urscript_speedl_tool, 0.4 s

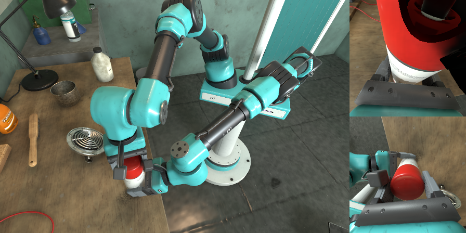R -109 481 265, 5 99 -16, -95 0 -31, 65. L -110 589 264, -93 37 -4, -5 0 100, 65. Camera 638, 2 74 68, 100 -3 0

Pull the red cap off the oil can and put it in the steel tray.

speedl(in_tool([0.006, 0.000, -0.036, 0.00, 0.00, 0.00]), a=5) # right
rq_move(132) # right
speedl(in_tool([-0.005, -0.001, 0.001, 0.00, 0.00, 0.00]), a=5) # left
rq_move(133) # left
